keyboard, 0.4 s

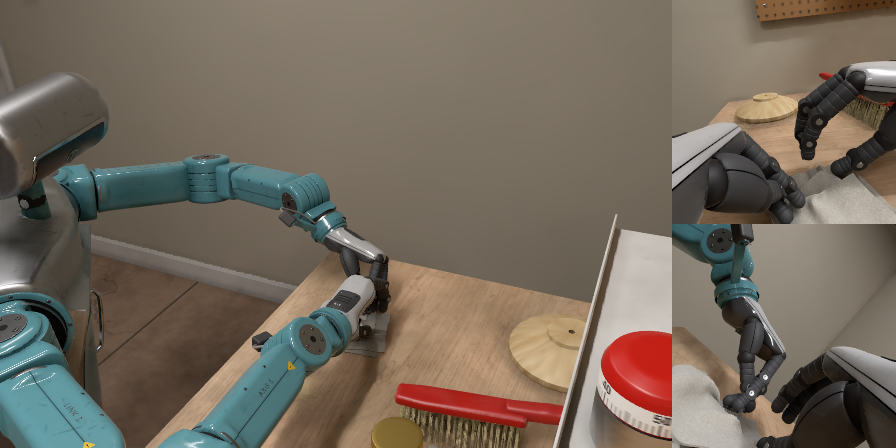R 24 601 799, 34 78 53, 42 -63 65, 25, tips 15 26 125, 21 67 125, 4 67 126. L 16 622 852, -1 80 -61, -97 14 20, 0, tips 13 -62 118, 21 -45 124, 5 -40 121. Camera 642, -2 48 88, 100 5 0

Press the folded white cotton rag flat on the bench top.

R> f6 w3
